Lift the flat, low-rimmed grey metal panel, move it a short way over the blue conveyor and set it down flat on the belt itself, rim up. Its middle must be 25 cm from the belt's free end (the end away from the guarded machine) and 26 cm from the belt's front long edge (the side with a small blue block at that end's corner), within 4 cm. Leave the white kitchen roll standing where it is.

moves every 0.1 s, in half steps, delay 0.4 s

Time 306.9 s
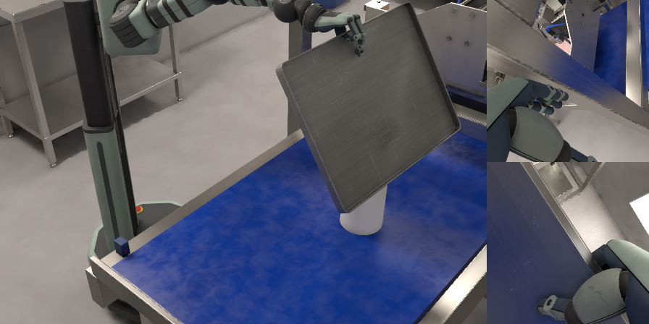C535 R559650569552571452564431466000t518517605i516530600m504530598r492534554e474642655 L510644727500600500400500497081t513510603i518411604m503411605r489410602e435608771

R439458469e486492468
R427456461e480486462
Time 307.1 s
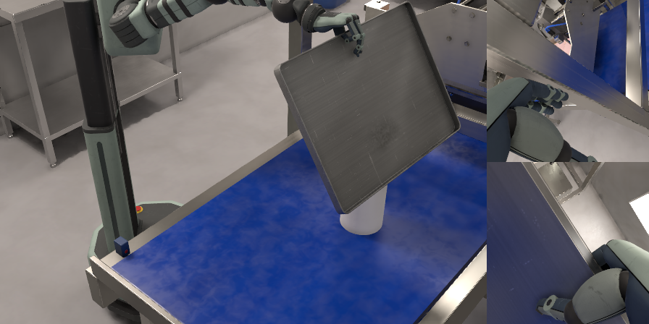C535 R558650568552571453564431466000t518517605i516530600m504530598r492534554e473642654 L510644727500600500400500497081t513510603i518411604m503411605r489410602e435608771

R419458456492498497500e477482457
R414464452e471486451
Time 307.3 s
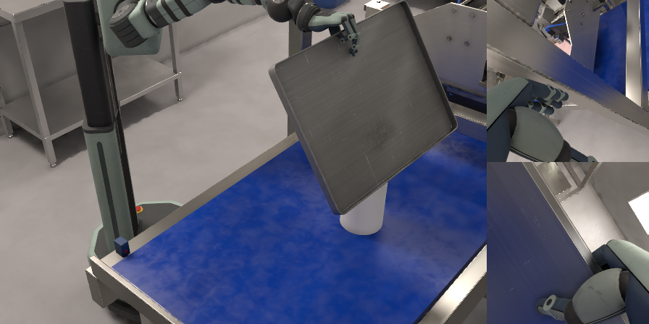C535 R554648565552571452563431466000t518517605i516530600m504530598r492534554e472641653 L510644727500600500400500497081t513510603i518411604m503411605r489410602e435608771

R414470452493498495500e469490447
R414476452493498495500e466494444
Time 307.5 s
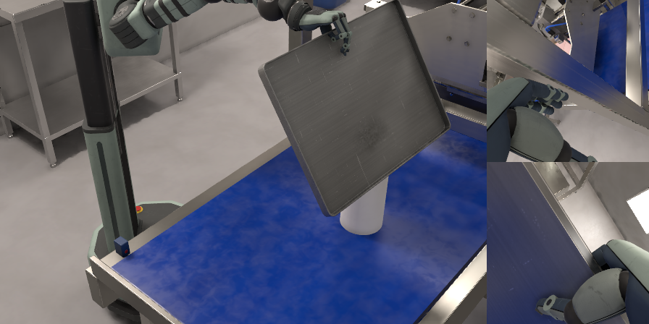C535 R548645561552571452564431466000t518517605i516530600m504530598r492534554e470639650 L510644727500600500400500497081t513510603i518411604m503411605r489410602e435608771

R413480454493496495500e462496442
R413484457493496495500e460498443
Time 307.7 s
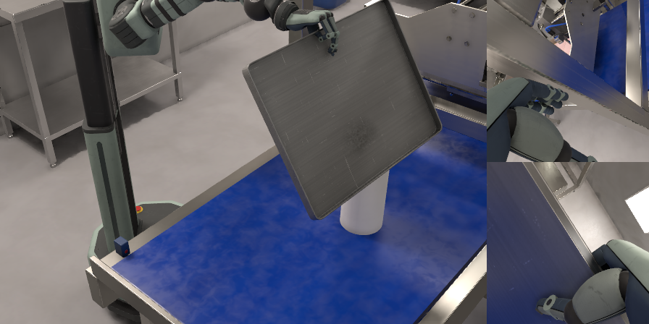C535 R542643556552571452564431466000t518517605i516530600m504530598r492534554e467637646 L510644727500600500400500497081t513510603i518411604m503411605r489410602e435608771

R414486462493496495500e457500446
R412488465e456504447
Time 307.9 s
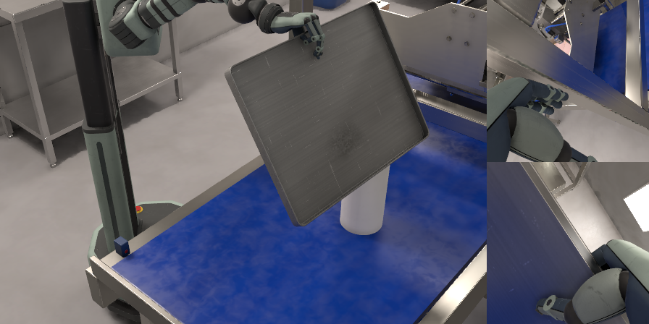C535 R532641548552571453564431467000t518517605i516531600m504530598r492534554e464635641 L509644726500600500400500497081t513510603i518411604m503411605r489410602e435608771

R414492467493496495500e453506448
R420498471e458508451
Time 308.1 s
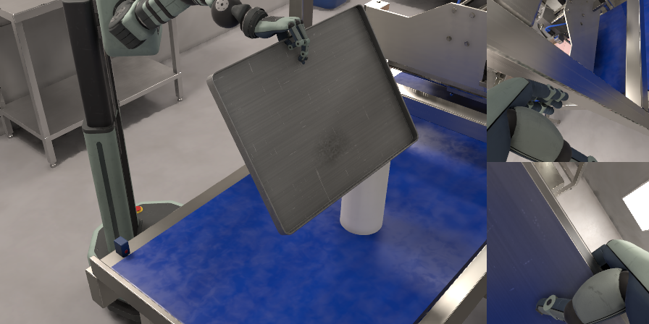C535 R523641542553571453565431468000t518517605i516530600m504530598r492534554e459635636 L509644726500600500400500497081t513510603i518411604m503411605r489410602e435608771

R430502478e464510460
R446504487e476512471
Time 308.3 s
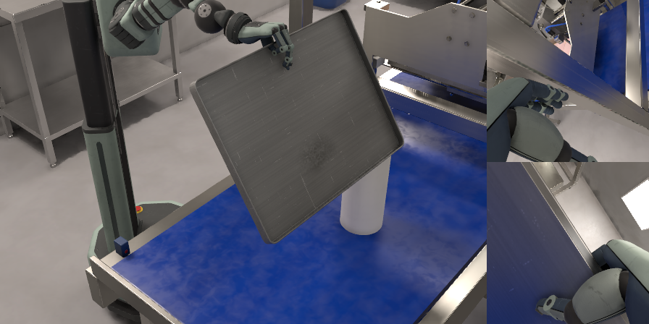C535 R515641537554571454565431469000t518517605i516530600m504530598r492534554e455634630 L509644726500600500400500497081t513510603i518411604m503411605r489410602e435608771

R460504494e484512477
R474502502e494508481
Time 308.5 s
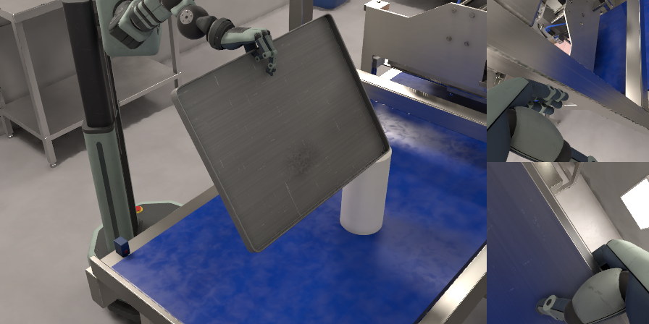C535 R506642532554571455565431470000t518517605i516531600m504530598r492534554e450634625 L509644727500600500400500497081t513510603i518411604m503411605r489410602e435608771

R484498506e498508486
R490492510e501506488
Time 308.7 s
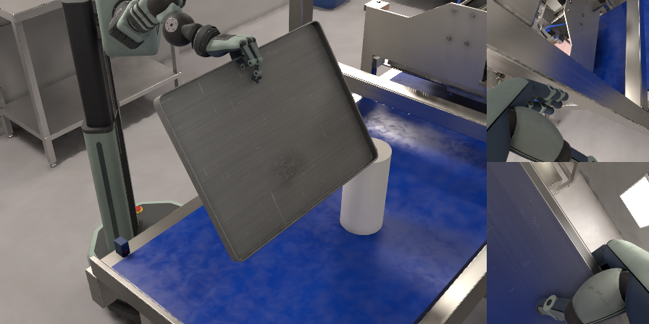C535 R500644528554571455565431470000t518517605i516531600m504530598r492534554e446635622 L509644726500600500400500497081t513510603i518411604m503411605r489410602e435608771

Re501504491
hold
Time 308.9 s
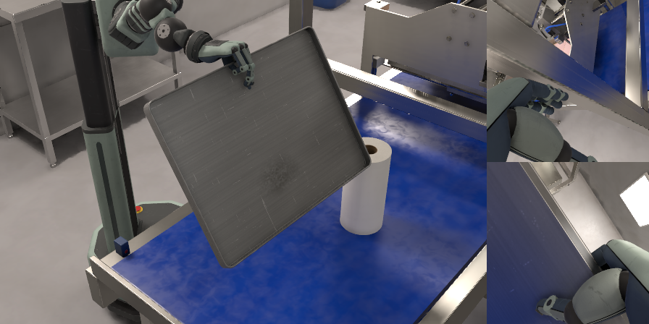C535 R497646527554571455565431470000t518517605i517531600m504530598r492533554e444636620 L509644726500600500400500497081t513510603i518411604m503411605r489410602e435608771

hold
hold
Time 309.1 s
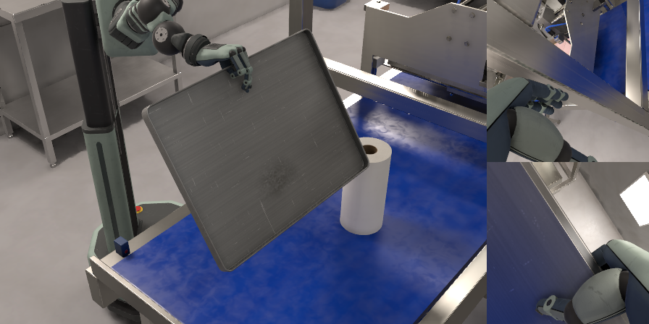C535 R496648526554571455565431470000t518517605i517531600m504530598r492533554e444636619 L510644726500600500400500497081t513510603i518411604m503411605r489410602e435608771

hold
R495484511
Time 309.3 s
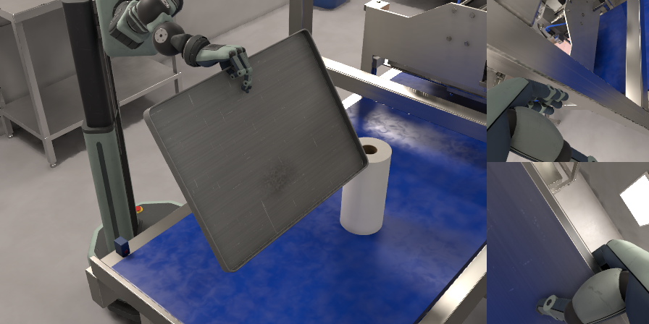C535 R496648527554571455565431470000t518517605i517531600m504530598r492534554e444636619 L510644727500600500400500497081t513510603i518411604m503411605r489410602e435608771

R496486512
hold
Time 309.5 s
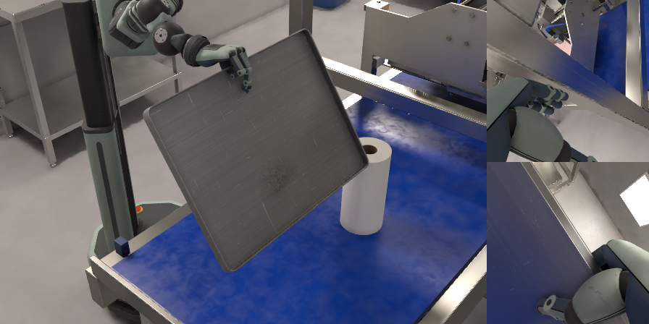C535 R496648527554571455565431470000t518517605i517531600m504530598r492534554e444636619 L509644727500600500400500497081t513510603i518411604m503411605r489410602e435608771

hold
hold
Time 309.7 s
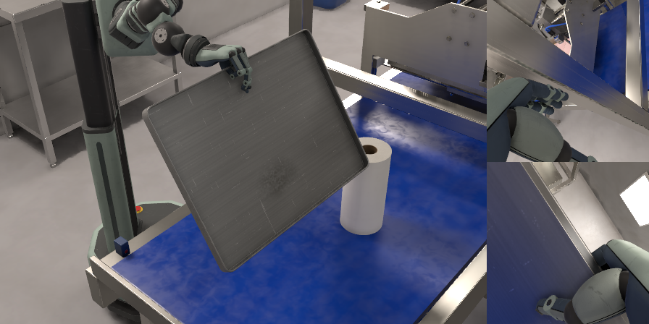C535 R496648527554571455565431470000t518517605i517531600m504530598r492533554e443636619 L509644726500600500400500497081t513510603i518411604m503411605r489410602e435608771

hold
R491492509
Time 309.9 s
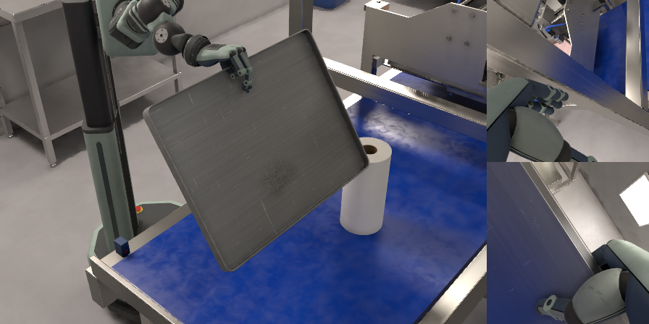C535 R496648527554571455565431470000t518517605i517531600m504530598r492533554e444636620 L509644726500600500400500497081t513510603i518411604m503411605r489410602e435608771

R490500510
R493514510
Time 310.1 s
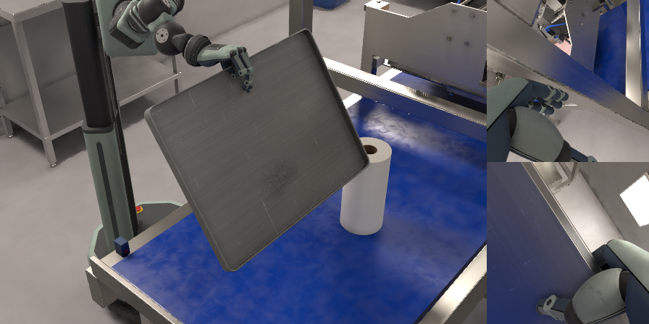C535 R496648527554571455565431470000t518517605i517531600m504530598r492534554e444636620 L510644727500600500400500497081t513510603i518411604m503411605r489410602e435608771

R493526510
R493544510
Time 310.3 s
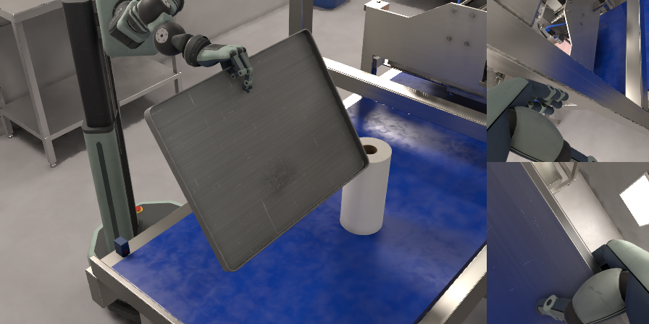C535 R496648527554571455565431470000t518517605i517531600m504530598r492534554e444636620 L509644726500600500400500497081t513510603i518411604m503411605r489410602e435608771

R489556512493498495500
R485568514
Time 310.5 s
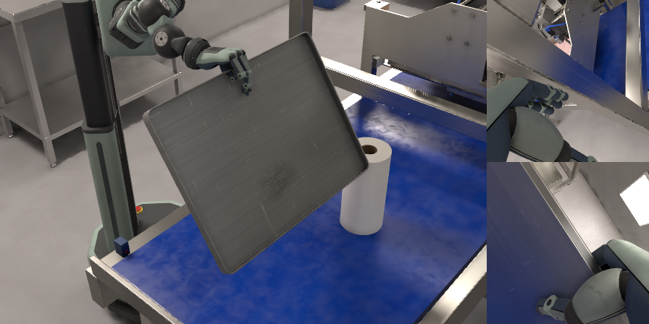C535 R496650527554571455565430470000t518517605i517531600m504530598r492533554e445637620 L509644726500600500400500497081t513510603i518411604m503411605r489410602e435608771

R483572517495498497500
R485576519e522540486
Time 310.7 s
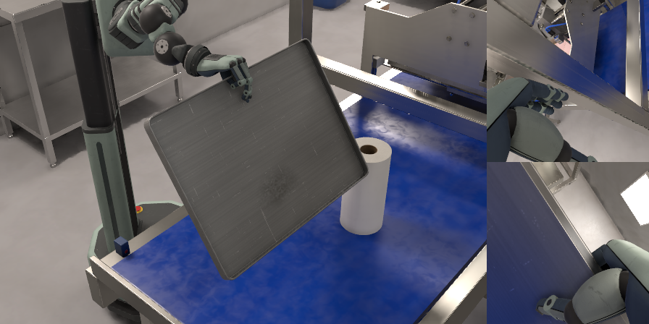C535 R496653527554571455565431470000t518517605i517531600m504530598r492533554e446638620 L509644727500600500400500497081t513510603i518411604m503411605r489410602e435608771

R486578517493498495500e520546485
R486578512
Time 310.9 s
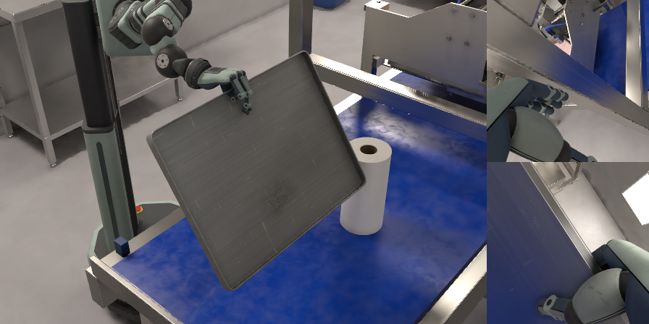C535 R495663528555571455565430470000t518517605i517531600m504530598r492534554e449640620 L510644727500600500400500497081t513510603i518411604m503411605r489410602e435608771

R489574509
R489566505
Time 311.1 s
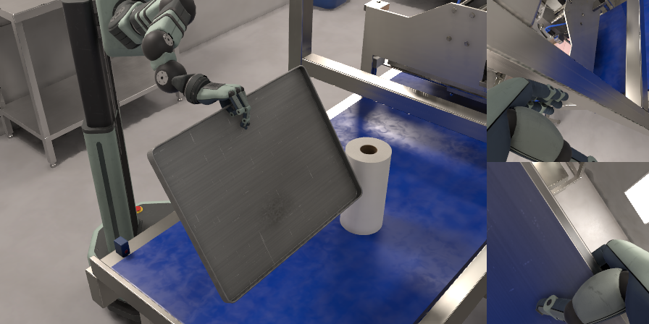C535 R494670528554571455566431470000t518517605i517531600m504530598r492533554e451643620 L510644726500600500400500497081t513510603i518411604m503411605r489410602e435608771

R491556506
R493544507
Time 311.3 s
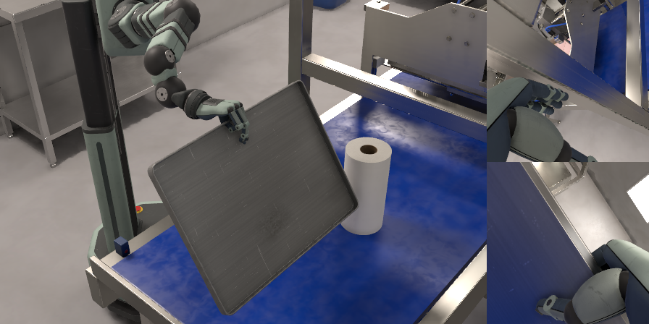C535 R493683529555571455566431470000t518517605i517531600m504530598r492533554e453647619 L509644727500600500400500497081t513510603i518411604m503411605r489410602e435608771

R494532508
R495522511
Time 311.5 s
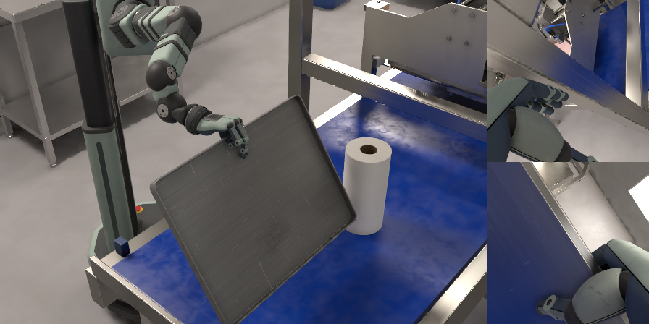C535 R493692529555571455566431470000t518517605i517531600m504530598r492534554e454652618 L510644726500600500400500497081t513510603i518411604m503411605r489410602e435608771

R495516514
R492514514493500493500
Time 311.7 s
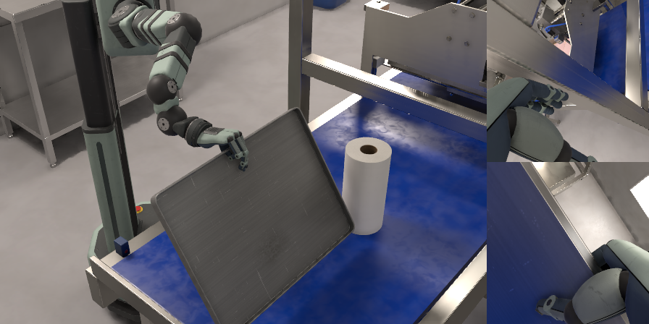C535 R493700529555571456566431471000t518517605i517531600m504530598r492533554e454656616 L509644726500600500400500497081t513510603i518411604m503411605r489410602e435608772

R486514512491500491500
R482512515488500489500
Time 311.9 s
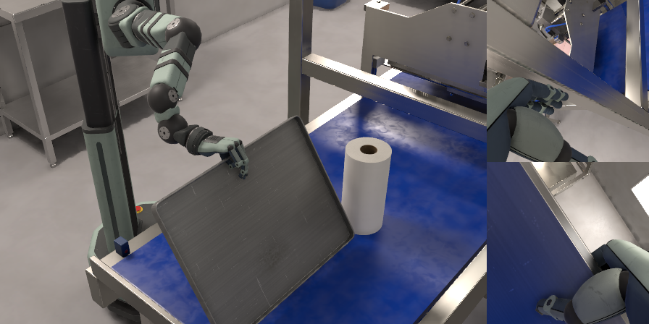C535 R493705528555571455566431470000t518517605i517531600m504530598r492533554e454658615 L509644726500600500400500497081t513510603i518411604m503411605r489410602e435608772

R477510518486500488500
R476514524486498485500
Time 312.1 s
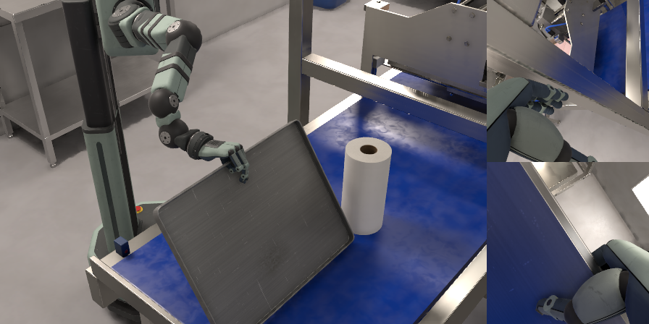C535 R493708529555571455566431471000t518517605i517531600m504530598r492533554e454660615 L509644727500600500400500497081t513510603i518411604m503411605r489410602e435608772

R474516531485498482500
R472520534482500480500
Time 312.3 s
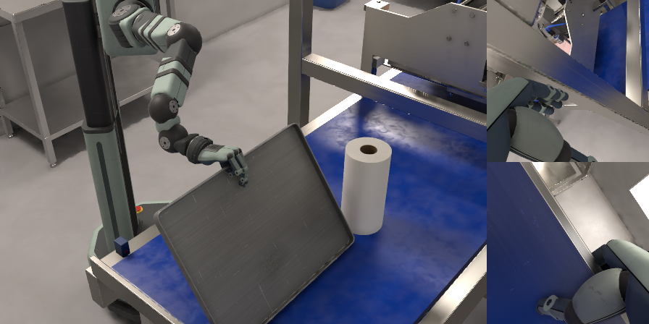C535 R492711530556569454565429472000t518518605i516531600m504530598r492534554e454662614 L509644727500600500400500497081t513510603i518411604m503411605r489410602e435608772

R469522534479500478500
R465524536475500473500
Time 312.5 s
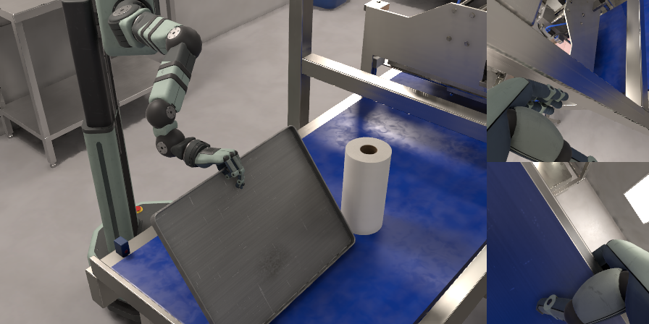C535 R490713531558567453563427473000t518518605i516530600m504530598r492534554e454664614 L509644727500600500400500497081t513510603i518411604m503411605r489410602e435608771

R462526537473500469500
R463526535472500466500
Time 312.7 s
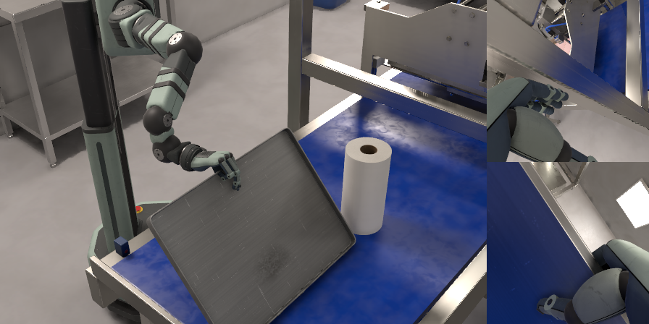C535 R488716534562561450558422477000t517518605i516530600m504530598r492533554e454667613 L509644727500600500400500497081t513510603i518411604m503411605r489410602e435608771

R465524532473500469500
R468520529475500470500
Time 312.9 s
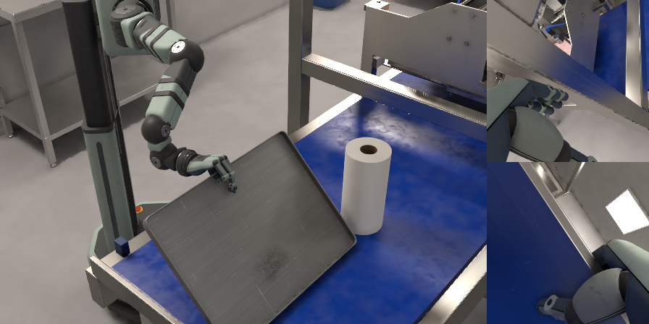C535 R485720537566554447553417482000t517518605i517531600m504530598r492533554e455673613 L509644727500600500400500497081t513510603i518411604m503411605r489410602e435608771

R473516525475500473500
R480512522479500478500
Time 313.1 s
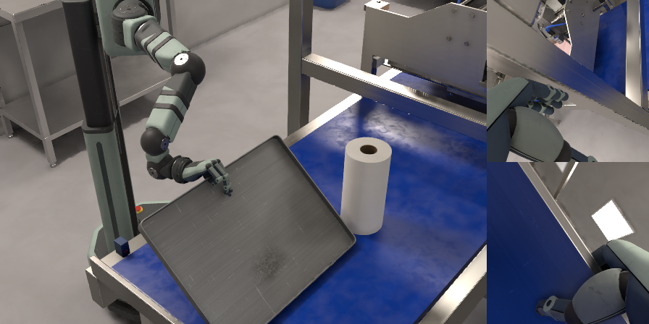C535 R482724540570543443545411488001t517516605i517531600m504530598r492534554e455681613 L509644726500600500400500497081t513510603i518411604m503411605r489410602e435608771

R485508519482500480500
R488500514485500482500
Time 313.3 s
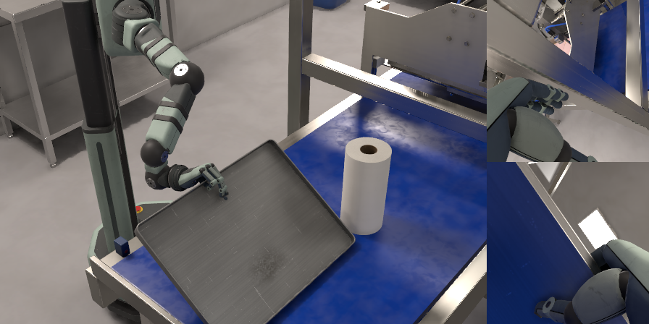C535 R479728542573533441537407494003t518514605i517531600m504530598r492534554e454688614 L509644726500600500400500497081t513510603i518411604m503411605r489410602e435608771

R490494510488500486500
hold
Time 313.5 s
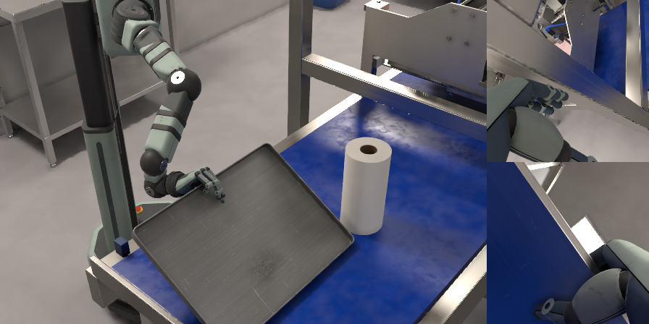C535 R477731544575525439531405499005t518512605i517531600m504530598r492534555e451693613 L509644727500600500400500497081t513510603i518411604m503411605r489410602e435608771

R496486509490500490500t500544485i498495498r500500497
hold
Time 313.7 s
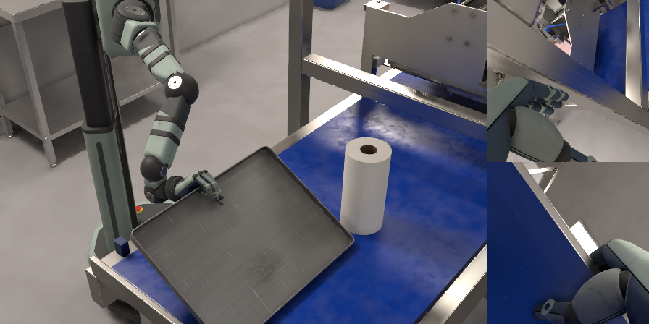C535 R476733545577520439527404502006t518512605i517531601m504530598r492534555e450696613 L509644727500600500400500497081t513510603i518411604m503411605r489410602e435608771

hold
Ri496490494r500500497
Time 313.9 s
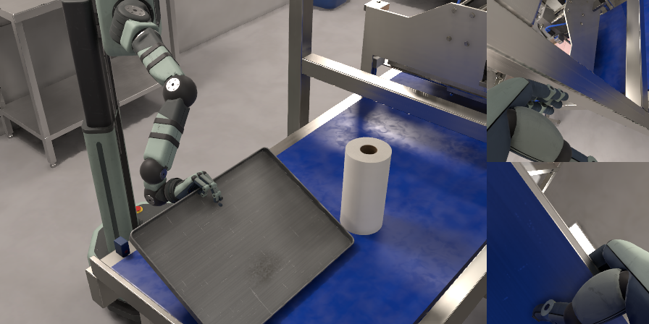C535 R476733545577518439525403503007t517511605i517531601m504530598r492534555e448697612 L509644727500600500400500497081t513510603i518411604m503411605r489410602e435608771

R494488508490500490500
R495492507498500496500t501540489i498494497m500501500r500500497
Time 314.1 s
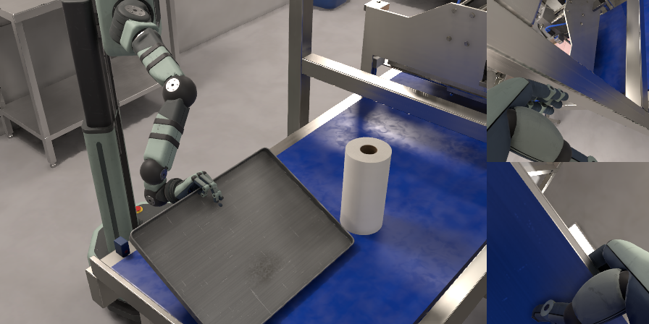C535 R476733545577517438525403504008t518511605i517533602m504530598r492534555e448697612 L509644727500600500400500497081t513510603i518411604m503411605r489410602e435608771

Rt499532494i502509504m501509504r500499501
Rt496509501i505531508m501528510r499500520
Rt496490500i503544504m500543509r498522542
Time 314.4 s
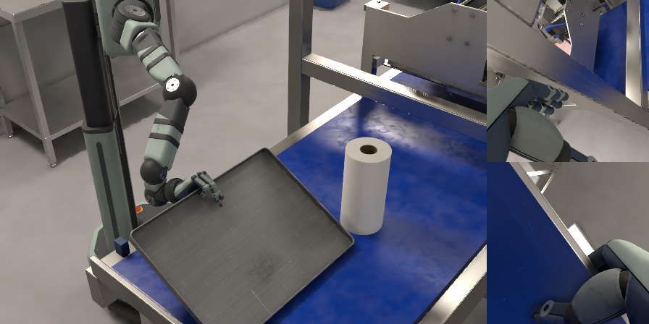C535 R476733545577517438525403504009t518510605i517532601m504530598r492533556e448697612 L509644727500600500400500497081t513510603i518411604m503411605r489410602e435608771

Rt495483498i500541500m499548503r497545543
Rt496488498i498528496m498532498r499555524
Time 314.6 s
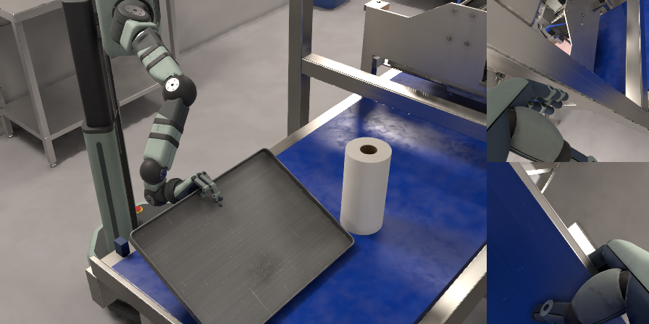C535 R475734545576519438526403502009t518510605i517533602m504530598r492533556e448697612 L509644727500600500400500497081t513510603i518411604m503411605r489410602e435608771

Ri497515496
Rt497499500m499507498r500516499
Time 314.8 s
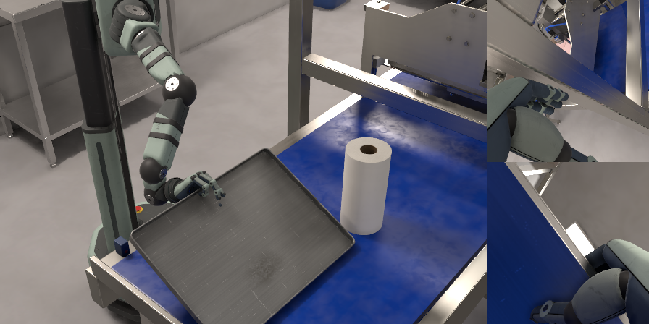C535 R475733545577517438524403503029t517508606i521551608m505548606r491531568e448697612 L509644727500600500400500497081t513510603i518411604m503411605r489410602e435608771

Rt497500500r500506499
hold
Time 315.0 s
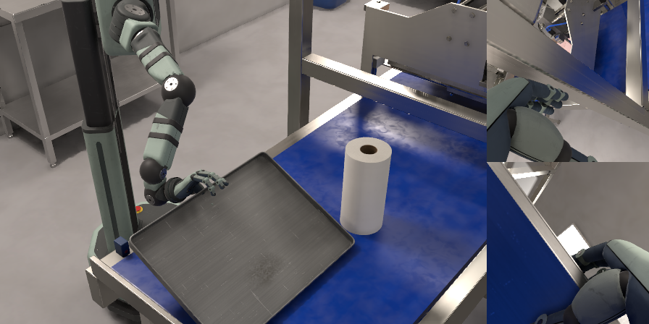C535 R475733546577515438523403505075t516492604i520579607m504579608r489562602e448697612 L509644727500600500400500497081t513510603i518411604m503411605r489410602e435608771

hold
R500498503503500502500t500503501i500498500m500496500r500497500
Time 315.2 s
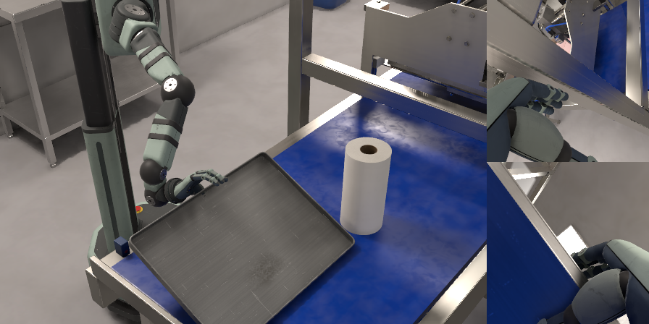C535 R475733546577515438522403505081t514489603i519585606m504586606r490584603e447697612 L509644727500600500400500497081t513510603i518411604m503411605r489410602e435608771

R500500503507500505500i500494500m500492500r500493500
R502502501508500506500i500492500m500490500r500491500
R500502500509502504500i500493499m500489500r500490500
